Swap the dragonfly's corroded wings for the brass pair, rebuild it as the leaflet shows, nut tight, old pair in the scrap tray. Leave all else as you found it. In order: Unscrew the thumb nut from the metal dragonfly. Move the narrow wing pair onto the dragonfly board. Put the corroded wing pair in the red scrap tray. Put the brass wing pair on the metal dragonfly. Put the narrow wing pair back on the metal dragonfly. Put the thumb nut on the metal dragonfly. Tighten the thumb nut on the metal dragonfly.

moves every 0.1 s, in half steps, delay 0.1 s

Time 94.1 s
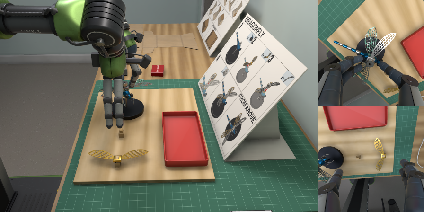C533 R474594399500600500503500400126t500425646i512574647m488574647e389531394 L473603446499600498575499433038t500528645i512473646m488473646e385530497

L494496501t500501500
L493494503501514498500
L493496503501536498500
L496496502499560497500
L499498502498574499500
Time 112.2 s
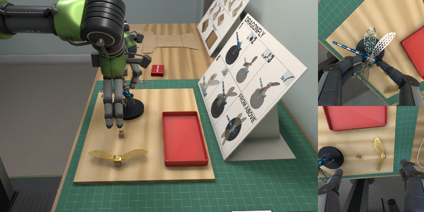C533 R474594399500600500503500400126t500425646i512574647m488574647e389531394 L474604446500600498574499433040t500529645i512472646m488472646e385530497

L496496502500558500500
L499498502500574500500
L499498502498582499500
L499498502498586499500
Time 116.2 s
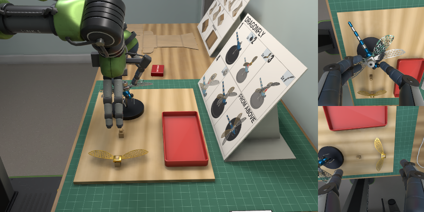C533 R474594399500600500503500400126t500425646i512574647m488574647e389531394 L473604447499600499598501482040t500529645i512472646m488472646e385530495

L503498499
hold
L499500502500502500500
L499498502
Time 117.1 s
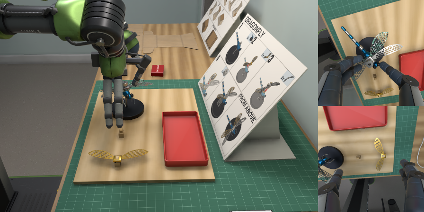C533 R474594399500600500503500400126t500425646i512574647m488574647e389531394 L474603446499600498596500471037t500527645i512474646m488474646e385530496

L499506497t500496500i500504500m500505500
Lt500496500i500503500m500503500
Lt500496500
L497500501t500497499m500502499
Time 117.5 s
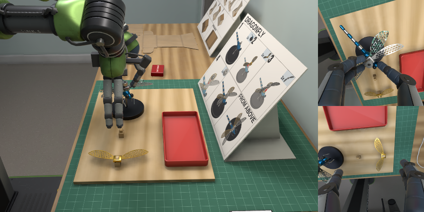C533 R474594399500600500503500400126t500425646i512574647m488574647e389531394 L474605446499600498596500471026t500522645i512479646m488480646e385530496

Lt500489496i500509497m500509497
Lt500497499i500502499m500502499
Lt500492498i500506498m500506499
Lt500490496i500509497m500508497
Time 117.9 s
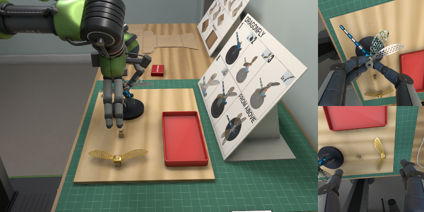C533 R474594399500600500503500400126t500425646i512574647m488574647e389531394 L474605446499600498596500471014t500515643i512484645m488485645e385530496

Lt500505503i500497502m500496502
Lt500502502i500499501m500499501
Lt500491497i500508497m500507498
Lt500478489i500518493m500517493
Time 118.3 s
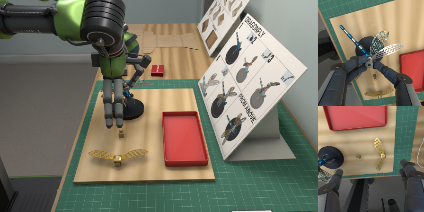C533 R474594399500600500503500400126t500425646i512574647m488574647e389531394 L474605446499600498596500471014t500516645i512484646m488485646e385530496

Lt500477487i500520492m500519492
Lt500483492i500516494m500514495
Lt500486494i500513495m500510496
hold
hold
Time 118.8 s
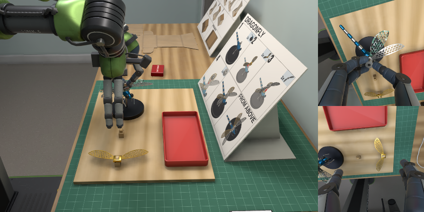C533 R474594399500600500503500400126t500425646i512574647m488574647e389531394 L474605446499600498596500471006t500511643i512486645m488490645e385530495

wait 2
L499496502500492500500
L499496502500480500500
L499496502500468500500
L498496503500462500500
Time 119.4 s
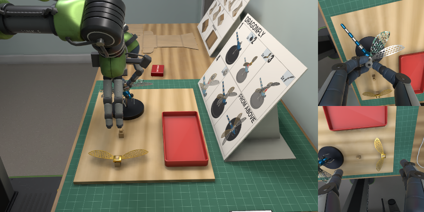C533 R474594399500600500503500400126t500425646i512574647m488574647e389531394 L474605446499600498597500477006t500511643i512486645m488489645e385530495

L498496503499458497500
L498496503501458498500
L498496503501458498500
L498496503500458500500
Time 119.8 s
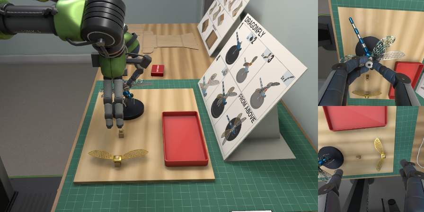C533 R474594399500600500503500400126t500425646i512574647m488574647e389531394 L474605446500600498600500501006t500511643i512486645m488489645e386530494

L498496503500456500500
L498496503500456500500
L496496502500456500500i500514494m500511496
L496496502500456500500
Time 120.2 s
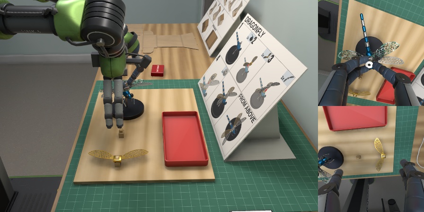C533 R474594399500600500503500400126t500425646i512574647m488574647e389531394 L474605446500600498597500526006t500511643i512486645m488489645e388529492

L496496502500456500500
L496496502500456500500
L496496502500454500500t500485493
L496496502500454500500
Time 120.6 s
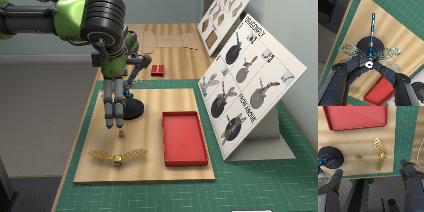C533 R474594399500600500503500400126t500425646i512574647m488574647e389531394 L474605446501600498587500550006t500511643i512487645m488490645e390528489

L496496502500454500500
L496496502500454500500
L496496502502454501500
L496496502502454501500t500484492i500515494m500511495
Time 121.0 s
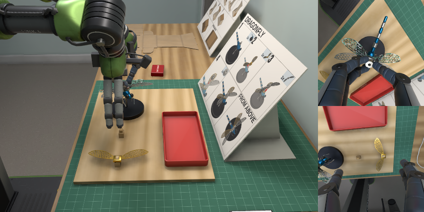C533 R474594399500600500503500400126t500425646i512574647m488574647e389531394 L474605447501600498570500571006t500511643i512487645m488490645e394526486

L494496501502454501500t500481491i500517493m500514494
L494496501500454500500t500485493i500514494m500510495
L494496501500454500500
L494496501500454500500t500484492i500515494m500511495
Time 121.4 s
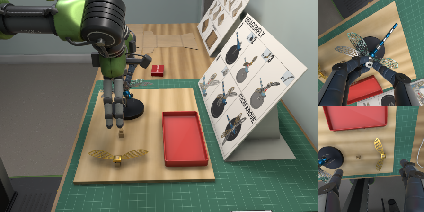C533 R474594399500600500503500400126t500425646i512574647m488574647e389531394 L474605447502600499549500587006t500511643i512487645m488490645e398524483

L494496501500454500500t500481490i500517493m500513494
L496496502500454500500t500482491i500516493
L496496502500454500500t500481491i500517493
L496494502500456500500t500485493i500514494m500510496
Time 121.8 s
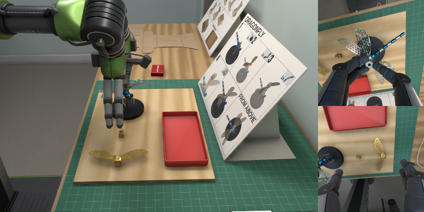C533 R474594399500600500503500400126t500425646i512574647m488574647e389531394 L474604447502600499524500597006t500511643i512487645m488490645e402522480

L497494501500456500500
L497494501500456500500
L497494501500454500500
L497494501500454500500t500484492i500515494m500511495
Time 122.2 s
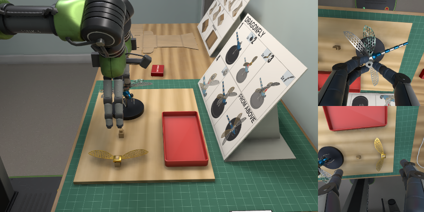C533 R474594399500600500503500400126t500425646i512574647m488574647e389531394 L473604447502600500498500600006t500511643i512487645m488490645e406519478

L497496501500456500500t500485493i500514494
L497496501500456500500t500484492i500515493
L497496498500456500500t500481490i500517492m500513493
L497496498500456500500t500479489i500519491m500515493
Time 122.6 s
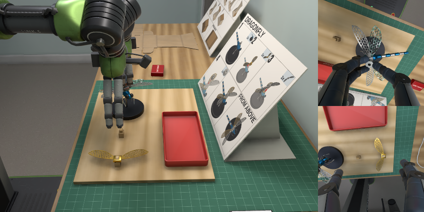C533 R474594399500600500503500400126t500425646i512574647m488574647e389531394 L473604447502600501472500596006t500511643i512487645m488490645e411516476

L497494498499456502500t500478487i500520490m500516492
L497494501499458502500t500478488
L497494501500458500500m500515493
L497494501500458500500
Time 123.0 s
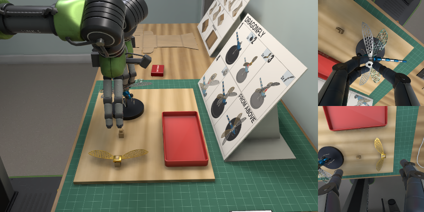C533 R474594399500600500503500400126t500425646i512574647m488574647e389531394 L473604447501600501449500586005t500511643i512487645m488491644e415513475

L496494500500458500500
L498494499498460499500
L498494499500466500500
hold
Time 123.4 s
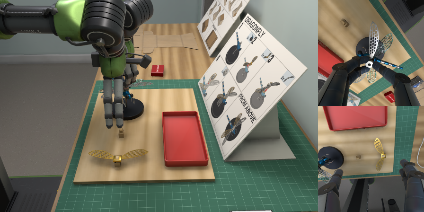C533 R474594399500600500503500400126t500425646i512574647m488574647e389531394 L473604446501600501430500571005t500511643i512487645m488491644e418511475

hold
hold
hold
L497494501498488499500
L497494501498474499500
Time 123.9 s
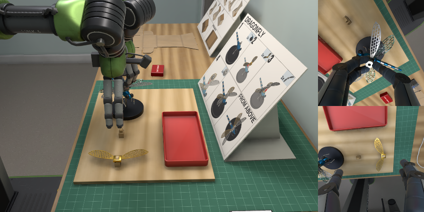C533 R474594399500600500503500400126t500425646i512574647m488574647e389531394 L473604446501600502425499566005t500511643i512487645m488491645e419510475

L497494501500462500500
L497496501500460500500
L497496501500458500500
L497496501498458499500
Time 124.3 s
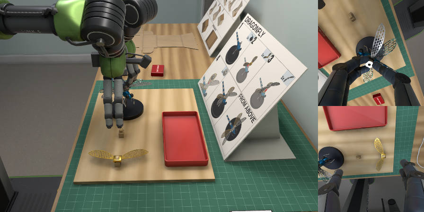C533 R474594399500600500503500400126t500425646i512574647m488574647e389531394 L473604446501600502415500552005t500511643i512487645m488491645e420509475

L498494499500456500500
L498494499500456500500
L498494499499456502500
L497496501499456502500
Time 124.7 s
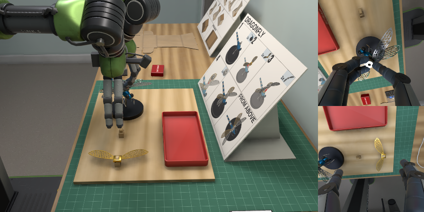C533 R474594399500600500503500400126t500425646i512574647m488574647e389531394 L473604446500600502404500529005t500511643i512487645m488491645e421510477

L497496501497456501500
L497496501500456500500
L497496501500456500500
L498494499500454500500t500481490i500519491m500514494
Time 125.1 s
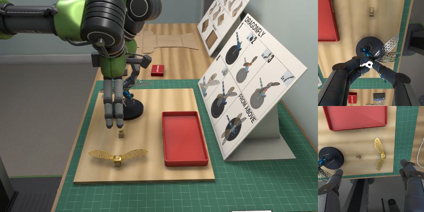C533 R474594399500600500503500400126t500425646i512574647m488574647e389531394 L473604446499600501400499504005t500511643i512487645m488491645e420511480

L498496499500454500500t500486494i500514494m500509496
L497496501498454499500
L498496499498454499500
L497496501498454499500t500482492i500516493m500512495
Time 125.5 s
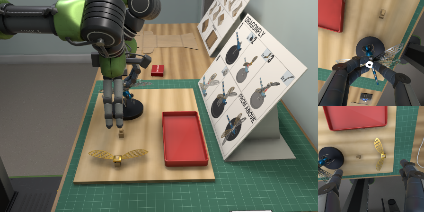C533 R474594399500600500503500400126t500425646i512574647m488574647e389531394 L473604446499600502403499478006t500512644i512487645m488490645e418514483

L500496500500454500500t500484492i500515493m500510495
L500496500500454500500t500481490i500517492m500513494
L500496500500454500500t500479489i500519491m500515493
L500496500498454499500t500478487i500521490m500516492
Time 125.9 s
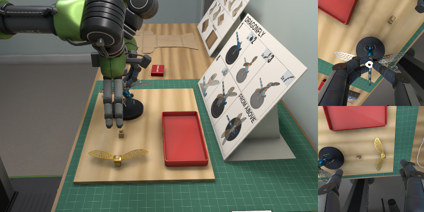C533 R474594399500600500503500400126t500425646i512574647m488574647e389531394 L473604446499600501412500452005t500511643i512487645m488490645e414517486

L497496501497454501500t500477488m500517492
L500496500498452499500
L497496501500452500500
L500496500500452500500
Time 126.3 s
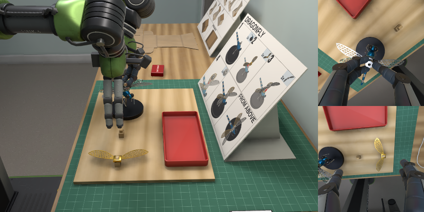C533 R474594399500600500503500400126t500425646i512574647m488574647e389531394 L473604446498600500428499430005t500511643i512487645m488491645e410520489

L499498502500454500500t500480490i500520491m500514494
L499498502500454500500t500483492i500518492m500512495
L497500501500454500500t500486493i500516493m500510496
L497500501498454499500
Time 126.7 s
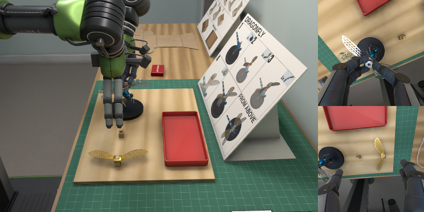C533 R474594399500600500503500400126t500425646i512574647m488574647e389531394 L473604446498600500450499414005t500511643i512487646m488491645e406523491

L497500501498454499500
L497500501498454499500
L497500501500454500500
L497500501500454500500t500483492i500518492m500513494
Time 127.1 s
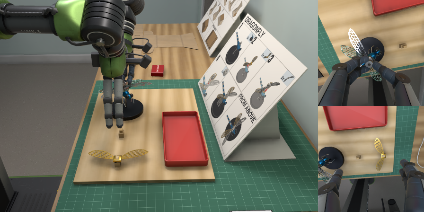C533 R474594399500600500503500400126t500425646i512574647m488574647e389531394 L473604445498600499475499403005t500511643i512487646m488490645e400525493

L497500501500454500500t500484493m500512495
L498500499500454500500t500482491i500519491m500514494
L498500499500454500500t500479489i500521490m500516492
L498500499498456499500t500478488i500522489m500516492
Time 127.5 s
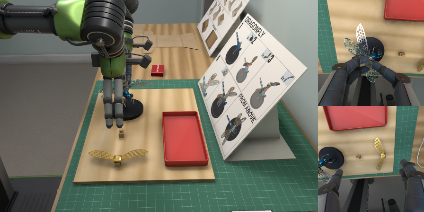C533 R474594399500600500503500400126t500425646i512574647m488574647e389531394 L473604445498600499502499400005t500511643i512487646m488491645e396527495

L500500500498456499500i500523489m500517492
L499500502498456499500t500478488m500516492
L498500499500456500500
L497500501500456500500
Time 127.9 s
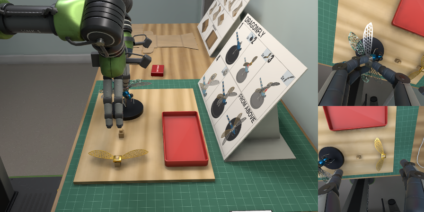C533 R474594399500600500503500400126t500425646i512574647m488574647e389531394 L473604445498600498528499404004t500510643i512487646m488491645e392529496

L498500499500458500500
L499500502500458500500
L500500500500458500500
L499500502500458500500
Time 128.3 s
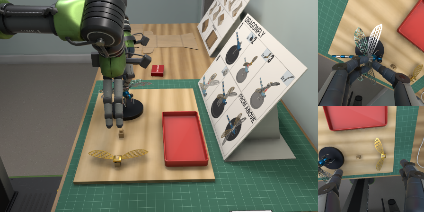C533 R474594399500600500503500400126t500425646i512574647m488574647e389531394 L473604445498600498551499414004t500510643i512487646m488491645e388530497

L499498502500458500500
L499498502501460498500
L500498500501472498500
Lt500483492i500519491m500512495
